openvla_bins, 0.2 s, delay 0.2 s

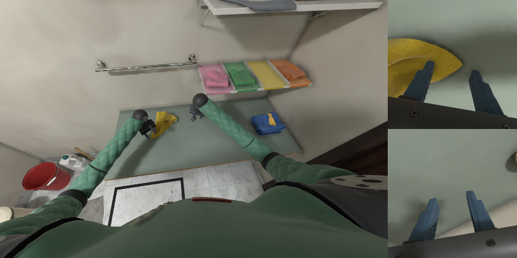R 26 -90 906, -5 30 95, -98 -21 2, 40. L -315 40 952, 4 55 83, -75 57 -34, 51. Base. Head -9 54. Camera 1603, 0 -58 -82

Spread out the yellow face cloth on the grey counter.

128 128 128 128 128 128 93 129 129 131 127 144 150 113 128 128 128 128 128
